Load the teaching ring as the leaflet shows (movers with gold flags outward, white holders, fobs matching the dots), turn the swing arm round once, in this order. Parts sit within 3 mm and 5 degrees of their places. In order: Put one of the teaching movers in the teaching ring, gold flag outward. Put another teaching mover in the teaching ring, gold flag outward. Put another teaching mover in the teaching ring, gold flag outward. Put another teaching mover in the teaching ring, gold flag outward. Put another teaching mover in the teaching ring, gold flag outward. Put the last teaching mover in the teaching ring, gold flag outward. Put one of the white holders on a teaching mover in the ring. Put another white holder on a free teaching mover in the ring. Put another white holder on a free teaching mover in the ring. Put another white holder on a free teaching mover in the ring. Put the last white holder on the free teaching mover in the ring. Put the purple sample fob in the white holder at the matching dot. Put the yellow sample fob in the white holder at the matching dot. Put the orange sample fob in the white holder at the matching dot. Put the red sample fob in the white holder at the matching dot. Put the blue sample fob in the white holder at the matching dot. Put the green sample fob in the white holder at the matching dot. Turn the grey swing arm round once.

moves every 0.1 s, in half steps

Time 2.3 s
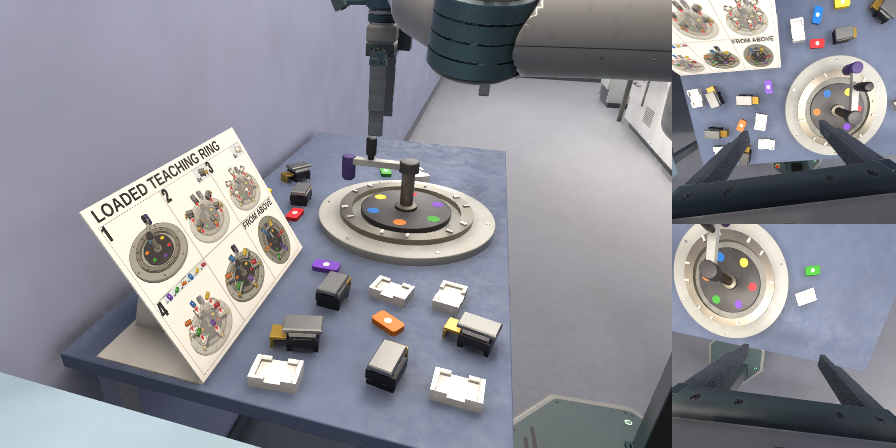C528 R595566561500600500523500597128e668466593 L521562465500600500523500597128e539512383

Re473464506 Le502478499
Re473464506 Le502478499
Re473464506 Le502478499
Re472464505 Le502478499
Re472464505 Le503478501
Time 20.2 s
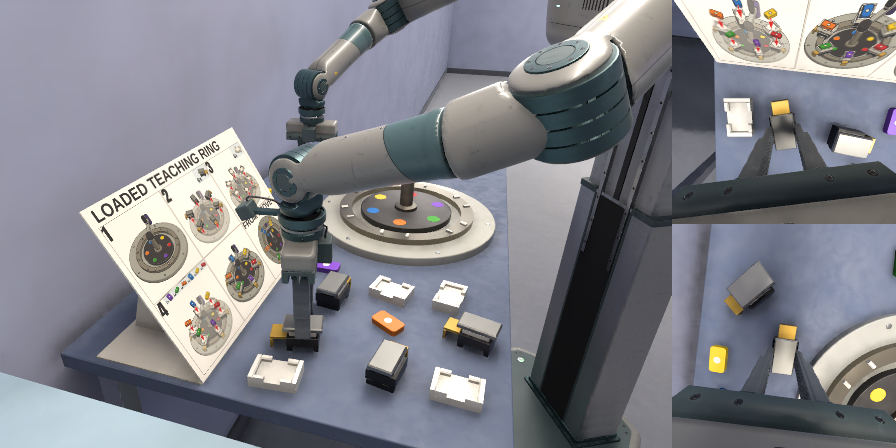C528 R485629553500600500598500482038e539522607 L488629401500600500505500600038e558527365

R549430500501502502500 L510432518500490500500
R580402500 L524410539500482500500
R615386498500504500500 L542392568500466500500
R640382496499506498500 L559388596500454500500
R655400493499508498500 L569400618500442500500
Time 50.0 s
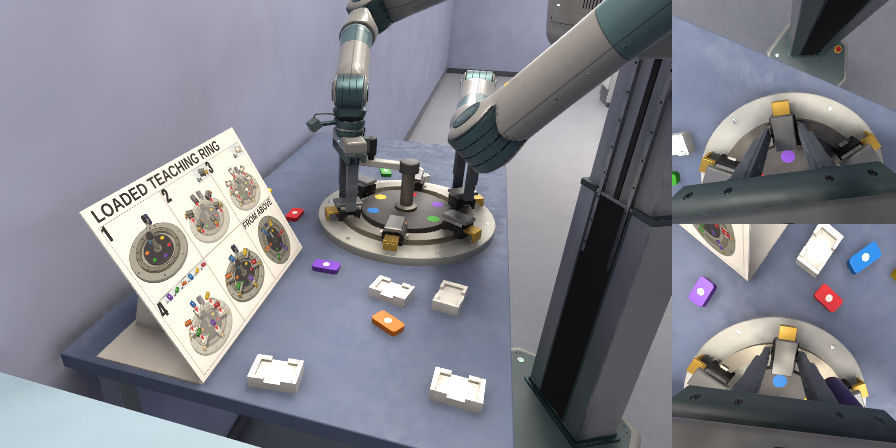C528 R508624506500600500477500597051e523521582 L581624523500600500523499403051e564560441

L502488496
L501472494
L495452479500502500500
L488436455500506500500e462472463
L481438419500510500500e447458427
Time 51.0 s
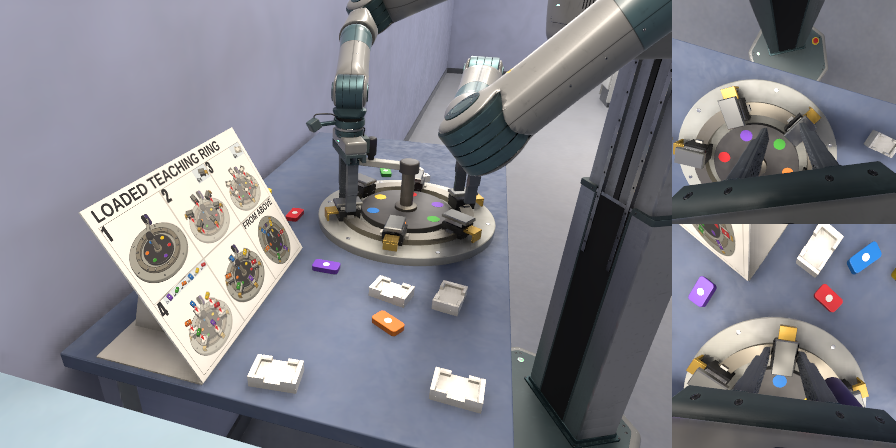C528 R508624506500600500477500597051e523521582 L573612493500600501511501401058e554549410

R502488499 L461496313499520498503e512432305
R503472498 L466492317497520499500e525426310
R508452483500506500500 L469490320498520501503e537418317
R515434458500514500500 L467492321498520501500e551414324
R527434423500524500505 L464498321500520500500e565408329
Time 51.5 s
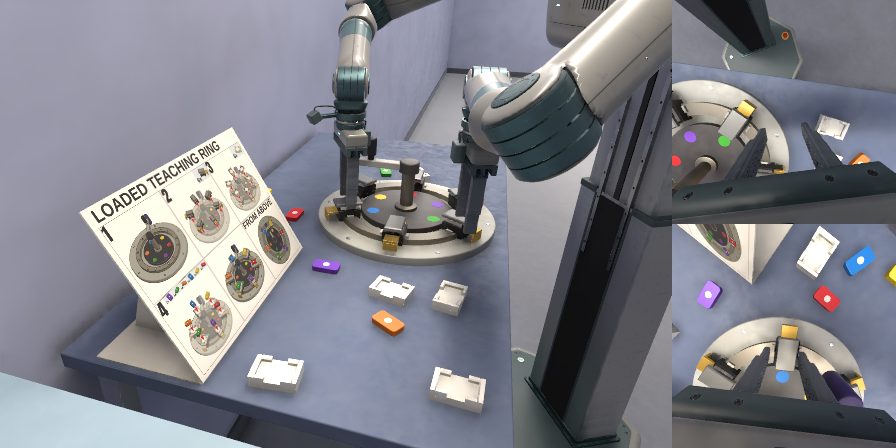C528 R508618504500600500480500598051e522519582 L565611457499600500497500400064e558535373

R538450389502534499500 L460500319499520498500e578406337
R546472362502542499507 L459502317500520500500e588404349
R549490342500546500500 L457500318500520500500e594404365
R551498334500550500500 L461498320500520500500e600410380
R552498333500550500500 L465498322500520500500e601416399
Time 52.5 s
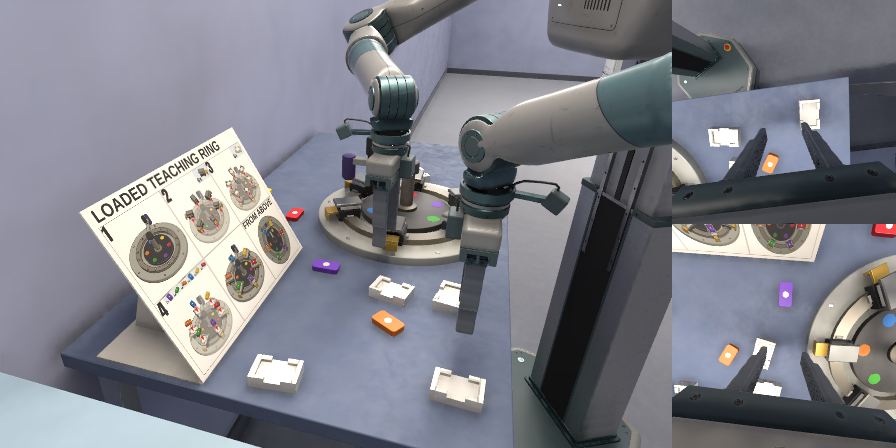C528 R524614449501600500537499593062e521532530 L549614389500600500472500404064e594504328

R524566411499528503500 L477568407498512501500
R513564448498516501505 L487562446e495516506
R504552478498508501505 L495548475
R503534493498502501497 L499530491
hold
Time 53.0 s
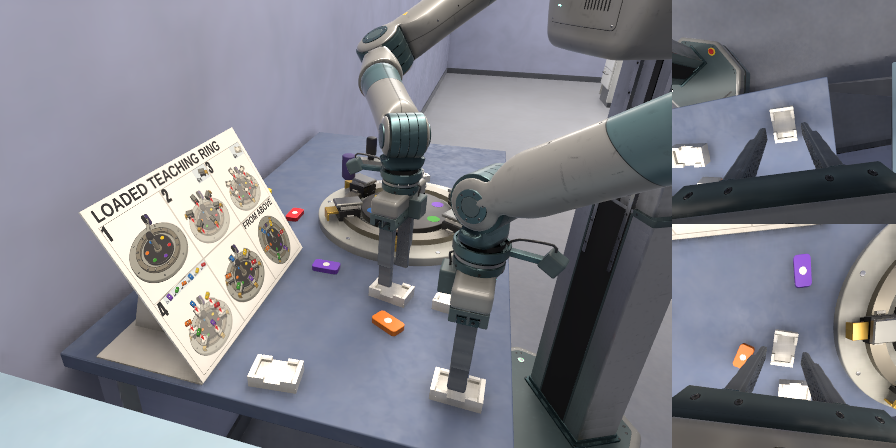C528 R528626434500600501552499586064e528538517 L545626373500600500465500406064e595506328

R503506501498500501500 L503506501
hold
hold
hold
hold
hold
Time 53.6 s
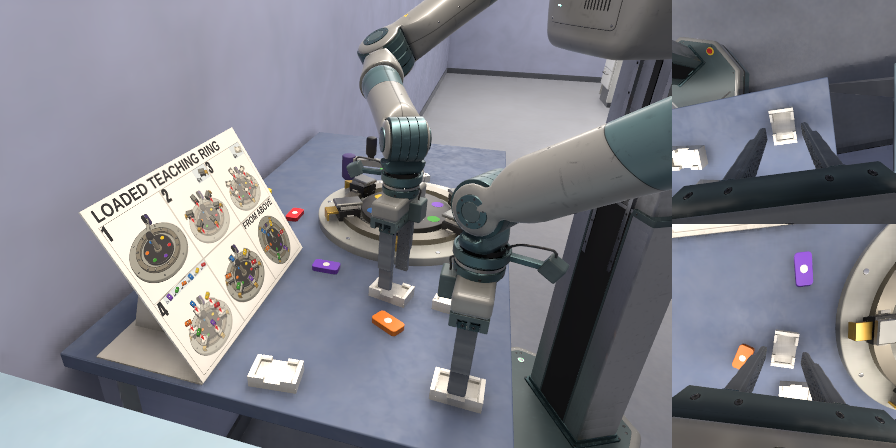C528 R528627434500600500552500586064e528539517 L545627373500600500466500406064e595507328

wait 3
R501498504 L501496504
R500498507
hold
hold
L502498503
hold
hold
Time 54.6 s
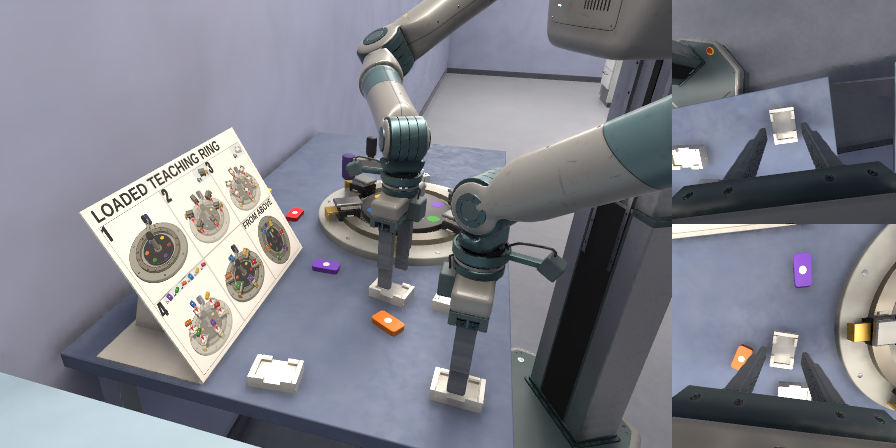C528 R528627434500600500552500586064e528539517 L545627373500600500465500406064e595507329

R501510502 L504508502
R498522501 L504518502
R500536500 L503532501
R500544500 L502540499
R501540502 L502540499
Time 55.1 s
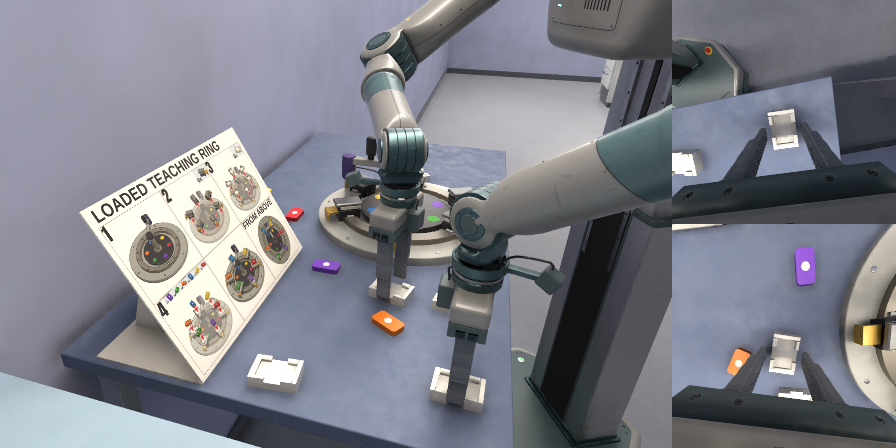C528 R527633434500600500552500586064e529541516 L545632373500600500465500406064e594509330

R502534503 L501534502
R502522503 L503522501
R502514503 L504512502
hold
hold
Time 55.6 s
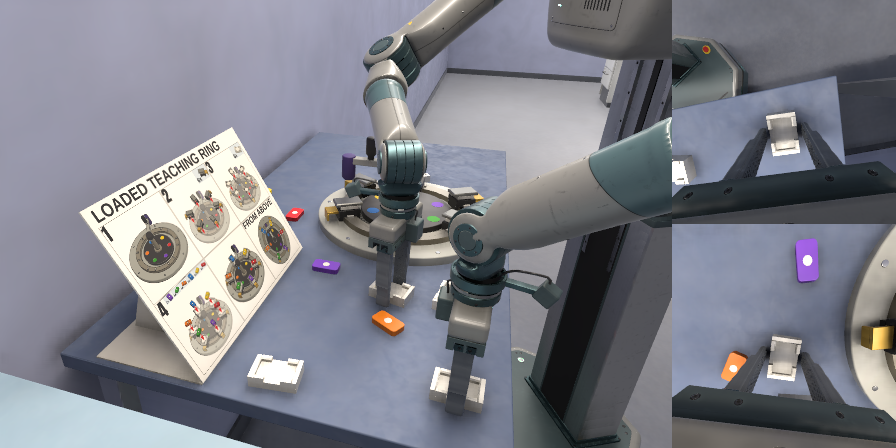C528 R528637434500600500552500586064e531543516 L545636373500600500466500406064e593512331

hold
R501498502500500500475 L501498502500500500476
hold
hold
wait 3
R498486511500508500500 L503490505500500500490
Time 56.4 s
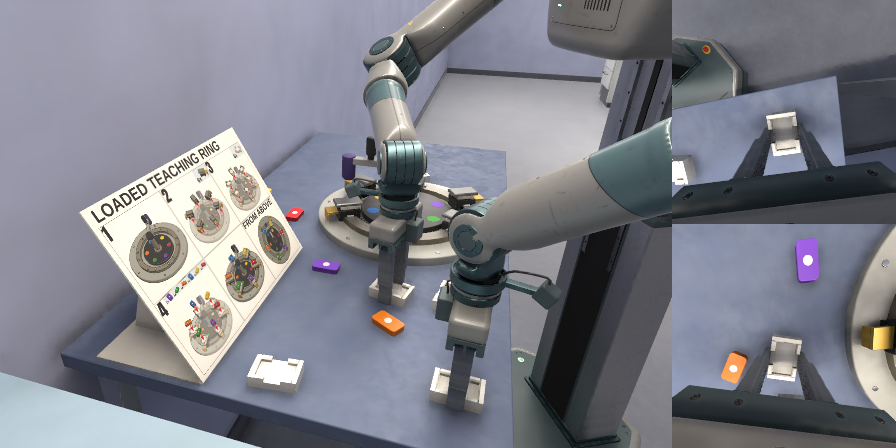C528 R528637434500600500552500586047e531543515 L545636373500600500466500406047e593512331

R490472524500520500500 L505480511
R473450553500550500500 L511464534500498500500
R457430583500582500500e474494593 L518448565500494500500
R443408615500610500500 L529434606500488500500
R436390636500628500500 L537424642500484500500e464504518
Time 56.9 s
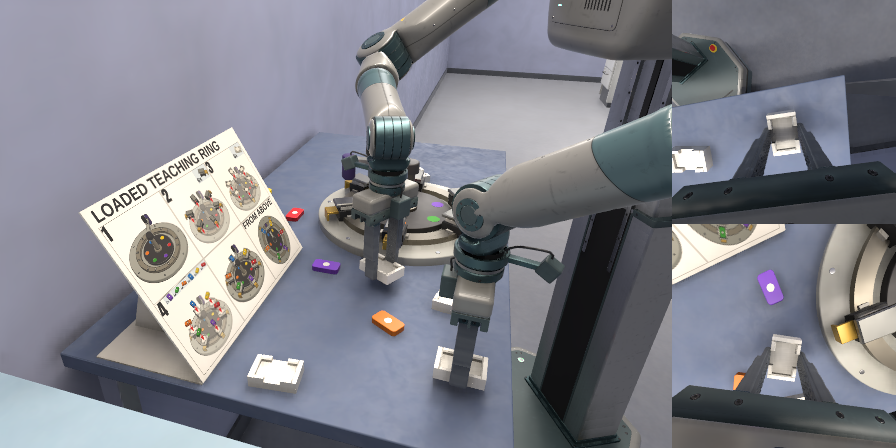C528 R522627445500600500579500561047e527542528 L548630381500600500468500405047e593511330

R437380645500638500500 L542414663500482500500e446510530
R444378648500642500500 L542408675500482500500e427516543
R456386652502642499500 L545406678500480500500e414526559
R467400656502644499500 L547406681500480500500e400534576
R473432662502644499500 L547408681499480498500e385542598
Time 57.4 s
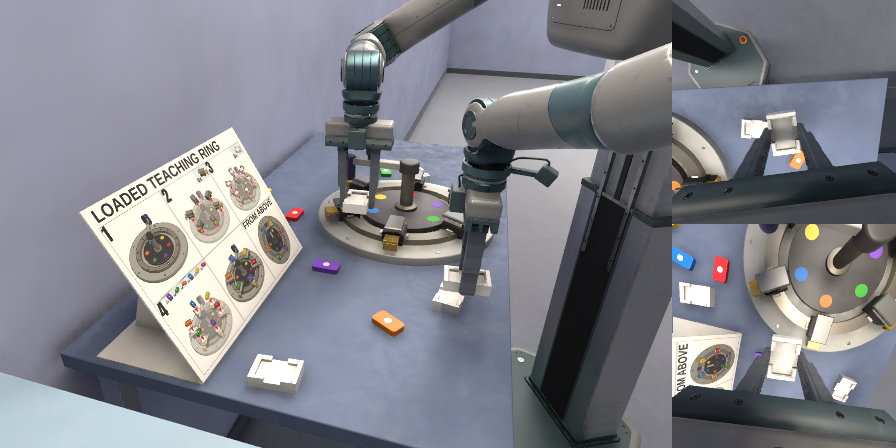C528 R511605474500600499595500470047e525539558 L556612415499600500481500402047e580515339

R478472666502644499500 L544412681499480498500e377546618
R486526660502636499500 L543422679499480498500e377550638
R492566647502624499500 L543436679500480500500e382554657
R498584610503594501500 L543454679502480499500e396560676
R501582572503562501500 L541468680502480499500e410562686
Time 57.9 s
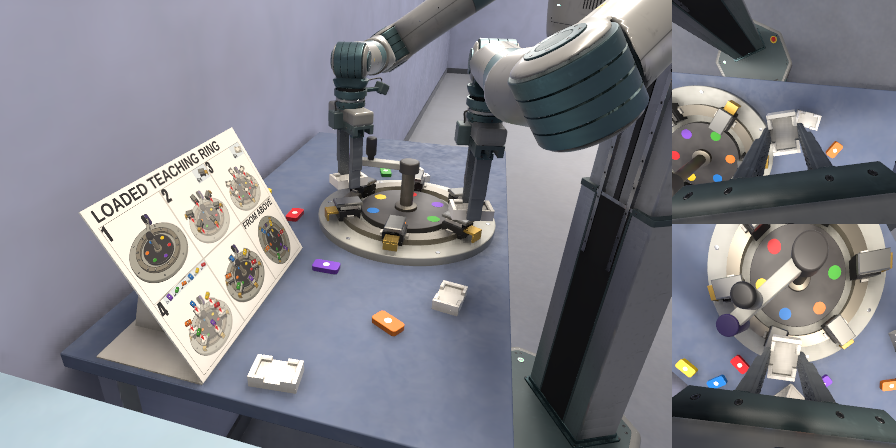C528 R508607501501600499542499409047e538544583 L563599447500600499493499400047e556525367

R501564536501532502500 L540482681500480500500e426564699
R500546514 L544492684501480502500e448566706
R501526504 L545496685501480502500e457548709
L546498687503480501500e463522707
L543510686503480501500e481516702
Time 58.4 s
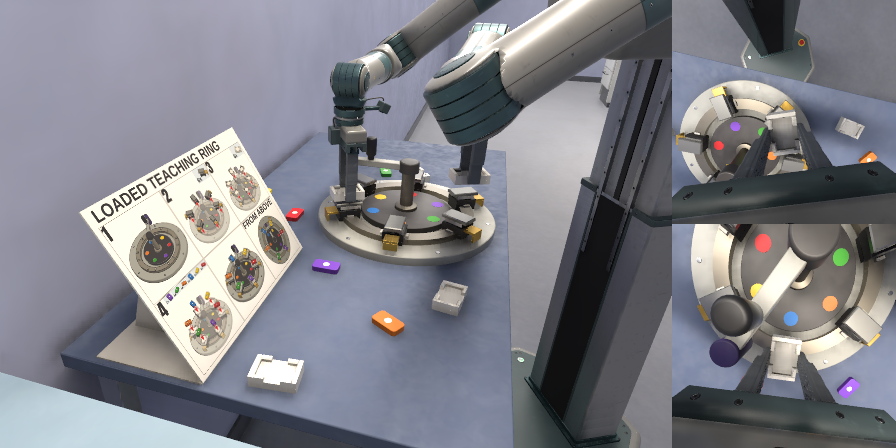C528 R508618508500600500523500403047e542548585 L572596487500600499508499400047e544536408

L541528683503480501500e507526690
L539556673503482501500
L538578654503484501500
L532590617503488501500
L523590579e552556561
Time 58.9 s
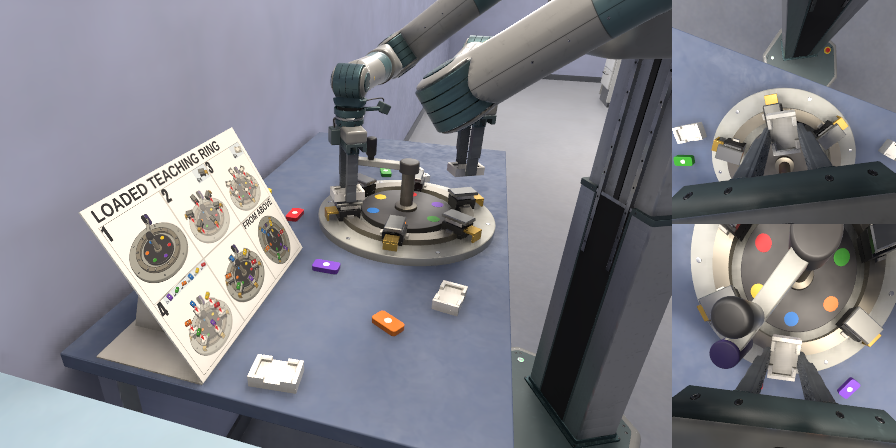C528 R508618508500600500523500403047e542548585 L580607520501600499520499402047e550544441

L513572540502496503500e541546525
L507552514
L504530499
hold
hold
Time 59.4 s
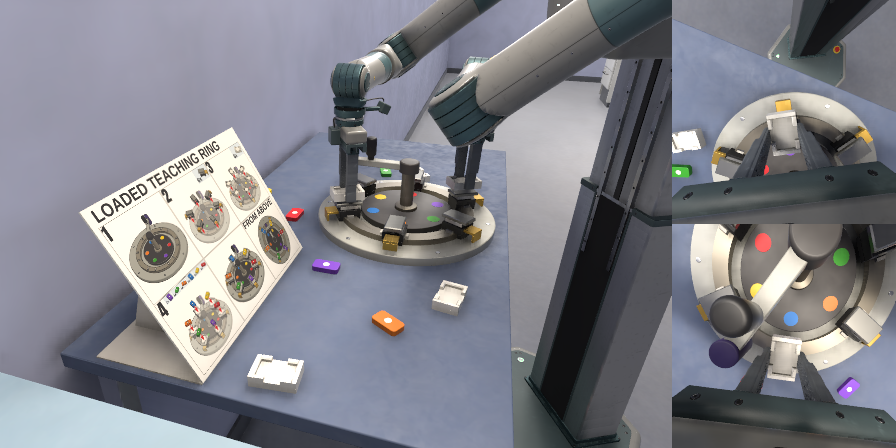C528 R508618508500600500523500403047e542548585 L581617525499600500522500402047e555550445

hold
hold
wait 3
R502498496 L502498496
R503498493 L501500494
hold
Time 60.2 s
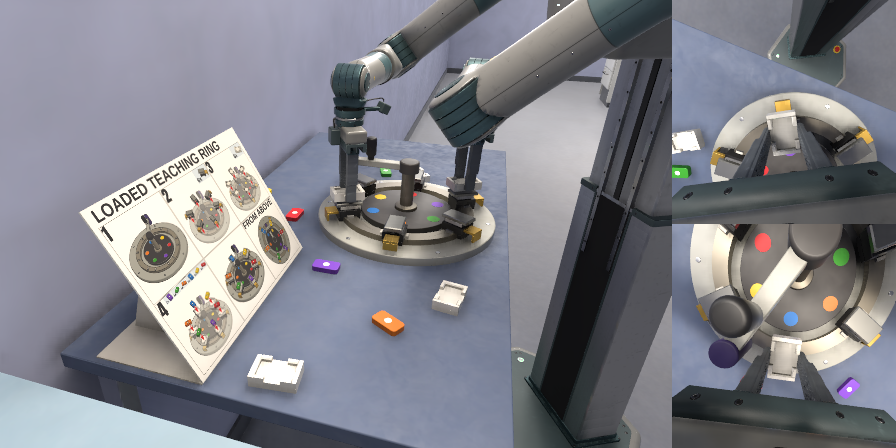C528 R508618508500600500523500403047e542548585 L582617524499600500522500402047e555550444

hold
hold
hold
R503502498500502500500 L502502496
R505506497 L502508496501498497500
R504512495 L503514493
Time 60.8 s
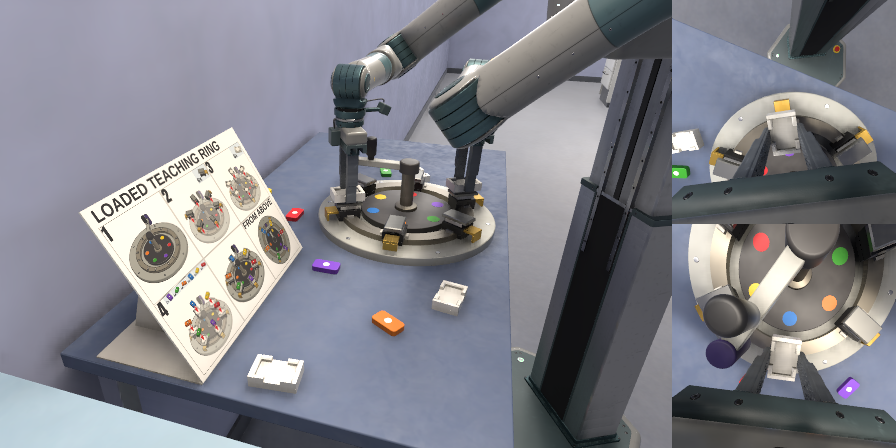C528 R508619507500600500523500403047e542548585 L581618524499600500522500402047e555550444

R504514495 L504518495
R502516496 L502518496
R503514498 L502514499
R503510498501500502500 L502508499
hold
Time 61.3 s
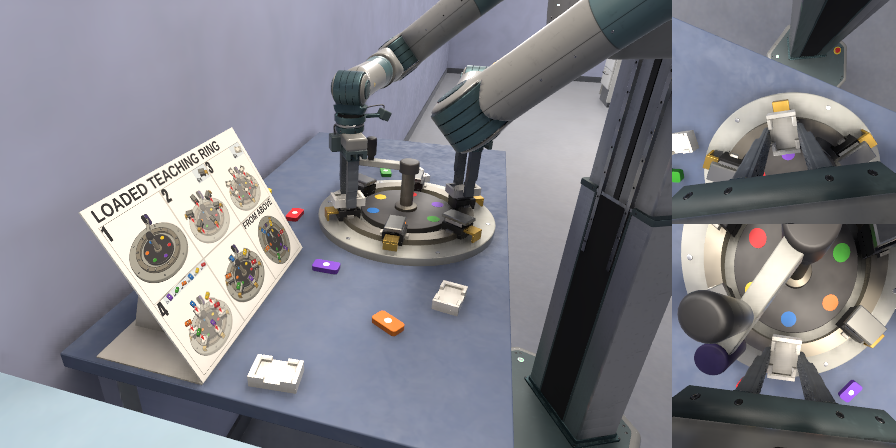C528 R508622507500600500522500403047e543550584 L581621523501600500523500403047e556552443

hold
hold
L502498499500500500500
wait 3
R502500499500500500514 L502498499500500500514
R502500499500500500513 L502498499500500500513
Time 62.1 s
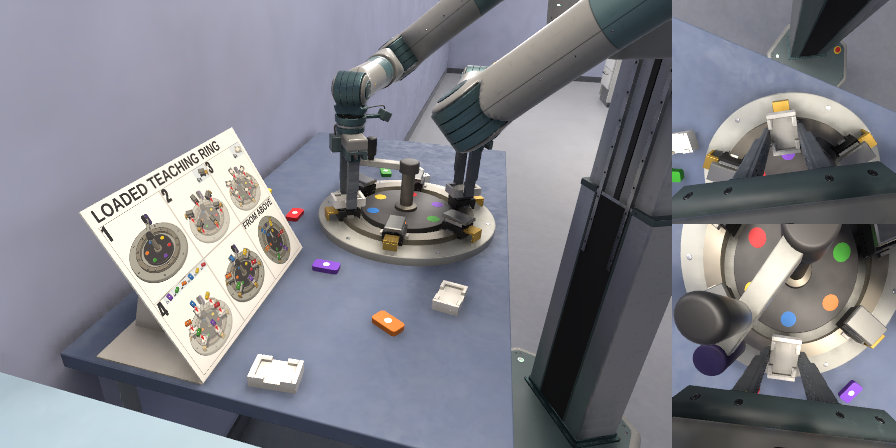C528 R508622506500600500523500403061e543550583 L581621523500600500523500403060e556552443

hold
hold
hold
R502482499 L502488496
R502460499 L500472493
R494428499500506500500 L487456475500502500500
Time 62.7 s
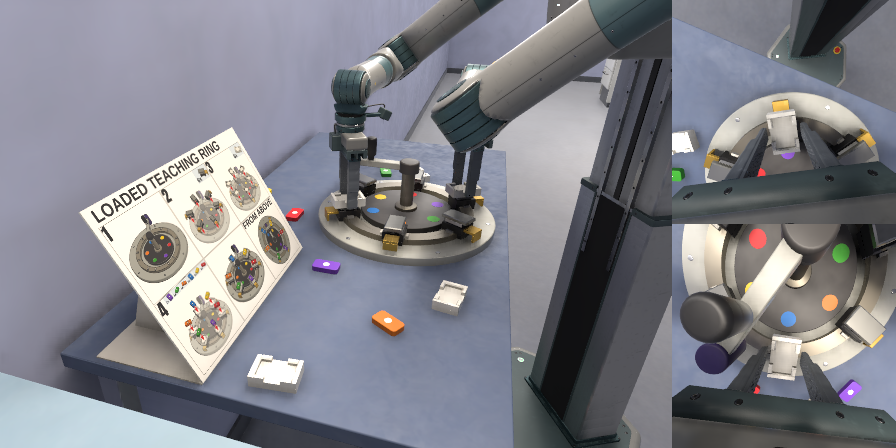C528 R508621506500600500523500403060e543549584 L581620523500600500523500403060e556551443

R486402500500516500505 L473446453500504500500
R461392496500546500500 L450456420500508500500
R431396492500576500519 L431472392500510500500
R406422487500606500500 L416486371500512500500
R392452487500626500509e466492441 L409494361500512500504
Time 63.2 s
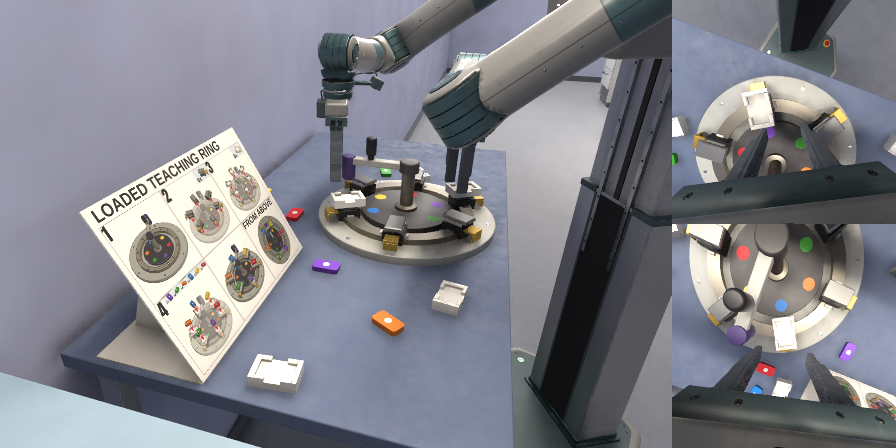C528 R499602506500600500488500401081e537544581 L571613508500600500518500402060e549545426

R386480486500638500500e470498431 L405496359500512500500
R383500488500644500500e472500424 L404496357500512500500
R380526488501646502500e477508414 L404496357500512500500
R378554492501646502500e482512403 L403496356500512500500
R382580494501640502500 L400498355500512500500
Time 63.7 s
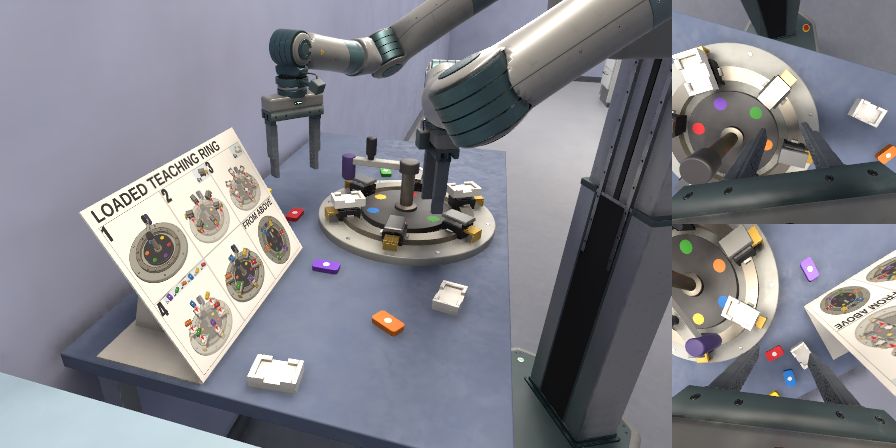C528 R477602504501600500416500445090e532545566 L553612483500600500510500401064e546534397

R388596497501630502500 L396500353500510500500e516434372
R413602497502602503500 L397500354500510500500e522436383
R442600496502570503500 L400496355498512501500e526438390
R470582499501538504500 L401496352499512503500e532442398
R488560501 L401496349499512503500e534446409
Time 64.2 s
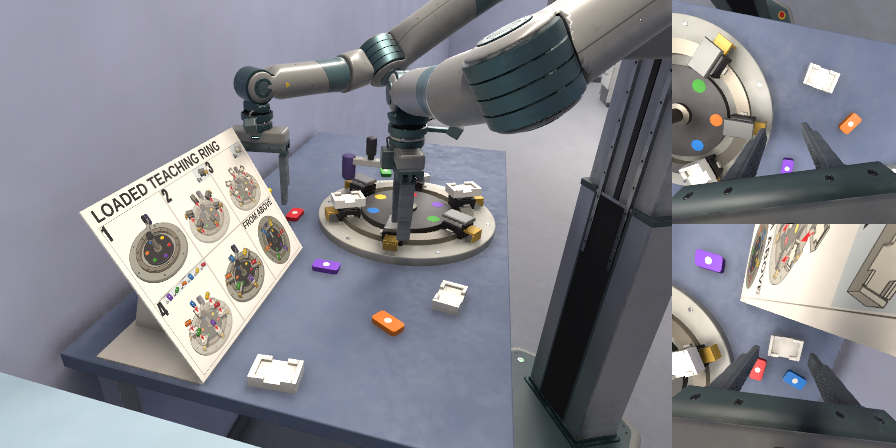C528 R458620503502600500401502517090e529546549 L533613455501600500502500400064e550522373

R499536503501506504500 L398498349500512500500e533452421
L398498352500512500500e530456434
L396496353500512500500
L396494353499512503500
L396494353499512503500
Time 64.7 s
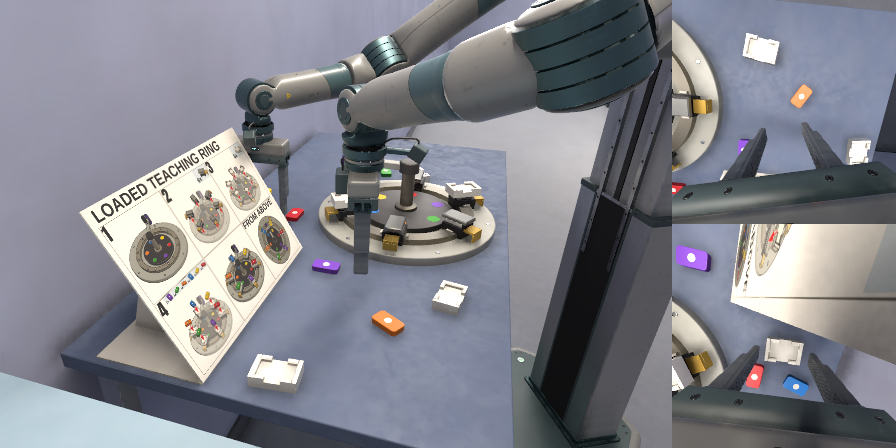C528 R458627503500600500402500521090e530547547 L510612422501600500493500400064e556513359

L396498353499512503500
L398500352498512501500
L402500351498512501500
L408516362498512501500
L412536376499510503500
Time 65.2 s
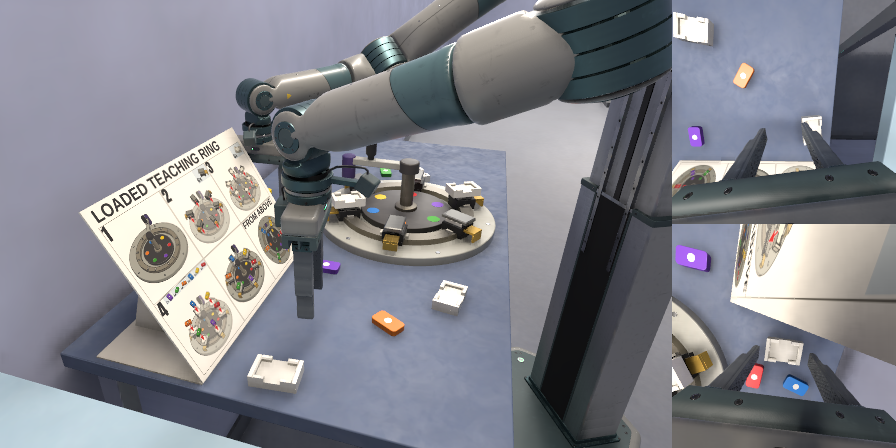C528 R458627503500600500402500521090e530548547 L489613393501600500485500401064e558511356

L431556407499508503500
L451568436
L475562467
L488548486497502502500
L498528497
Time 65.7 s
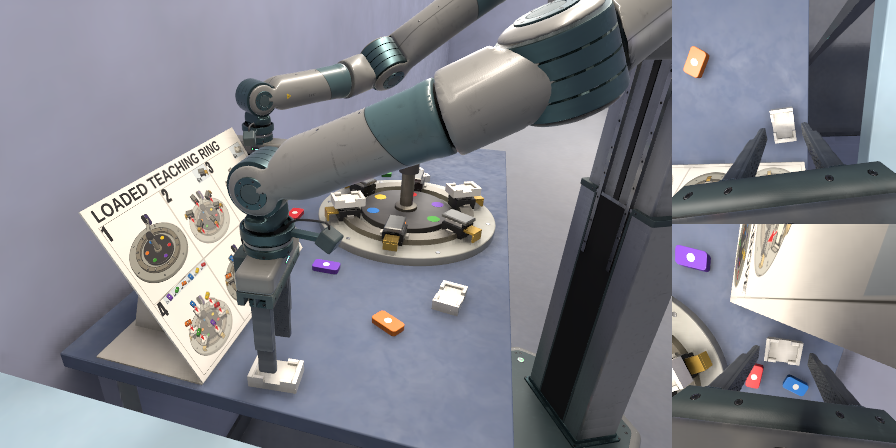C528 R457627503500600500402500521090e530548548 L479624380501600501481501402064e554518365

L501514502
hold
hold
hold
hold
hold
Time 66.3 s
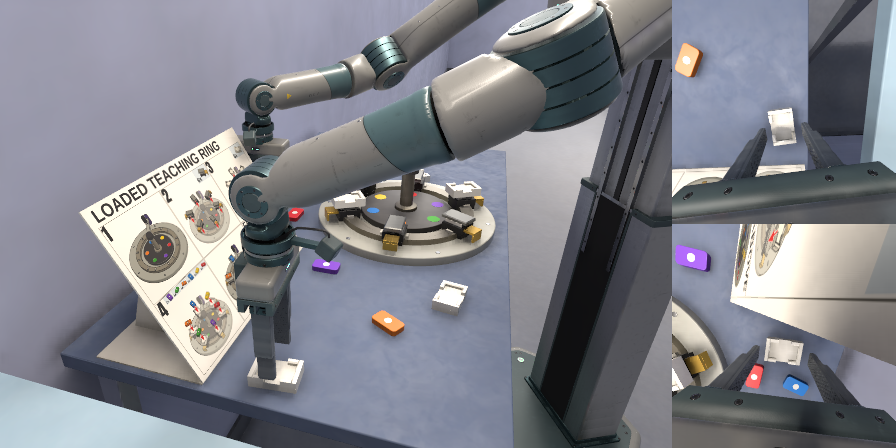C528 R458627503500600500402500521090e530548547 L479627380500600500481500402064e554520366

hold
R502498503 L502496503
L503496505
hold
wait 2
R502508503 L501508502
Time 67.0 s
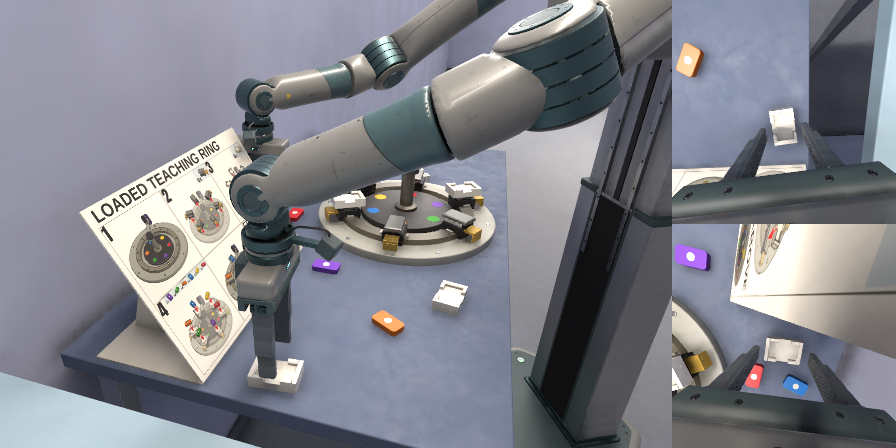C528 R457627503500600500402500521090e530548548 L479627380500600500481500402064e554519366

R502520506 L501520502
R502534506 L502534503
R503542505 L504542502
R504540502 L505542504
R504532499 L504534502
